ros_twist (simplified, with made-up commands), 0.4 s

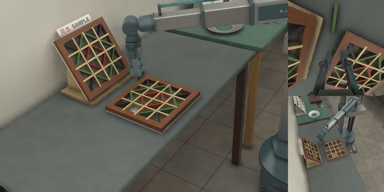R 516 -658 76, 1 0 -100, -44 90 0, 24. Camera 1592 309 910, -63 -54 -56, -61 79 -9

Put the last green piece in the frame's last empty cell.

twist: {linear: {x: -0.122, y: -0.058, z: -0.038}, angular: {x: 0.01, y: -0.01, z: -0.30}}
gripper: {position: 0.024}
